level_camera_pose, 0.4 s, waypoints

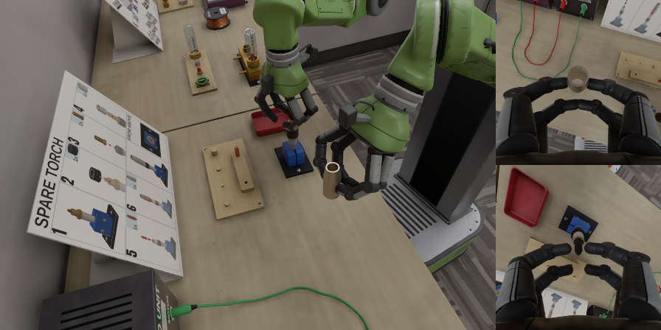R 22 494 546, 0 100 0, 69 0 -72, 17, tips 18 -16 131, 18 16 130, -18 16 130, -18 -16 130. L 88 444 329, -49 83 -27, -48 1 88, 20, tips 18 17 131, 18 -20 131, -18 -5 131, -18 5 131. Base. Camera 640, -9 75 65, 99 12 0
R506623387500600500569500428017t500500500i500500500m500500500r500500500 L522611332451583473452501588020t500500500i500500500m500500500r500500500 B500500500

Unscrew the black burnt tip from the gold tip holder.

R504624391500600500481500402017i500501500 L522611332452583473452500588005t500492496i503512495m500512493r500488493
